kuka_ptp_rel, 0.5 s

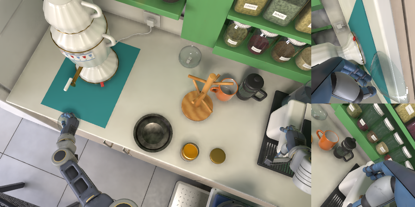R joints -31 0 18 134 -56 33 94, 496 100 1249, 0 0 -100, 100 0 0, 81, tips 13 -10 103, 18 89 104, 3 89 105, -11 90 102. L joints 111 90 58 49 15 33 -162, 340 883 1027, 26 79 -56, -96 28 -6, 11, tips 13 -26 105, 18 -49 106, 4 -50 105, -10 -43 102. Torso joints 730. Camera 242 433 2065, 28 11 -95, 36 -93 0

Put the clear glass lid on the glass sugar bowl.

L: PTP_REL {A1 2.61, A2 -6.49, A3 0.37, A4 8.79, A5 -0.52, A6 1.85, A7 1.77}
L: GRIP(0.0)
